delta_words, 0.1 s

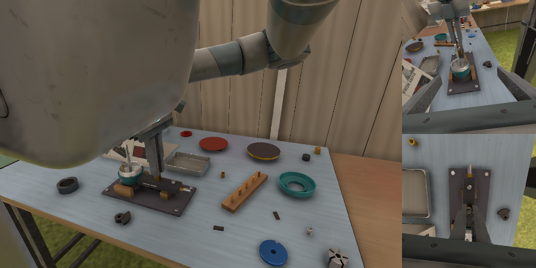R -131 339 502, 0 100 0, -46 0 -89, 11. L -349 302 554, 84 41 -35, -39 0 -92, 128. Base. Camera 431, -1 42 91, 100 2 0

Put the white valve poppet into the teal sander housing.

R up 2 near 1 tipaway 0 close 2 L right 0 B500500500
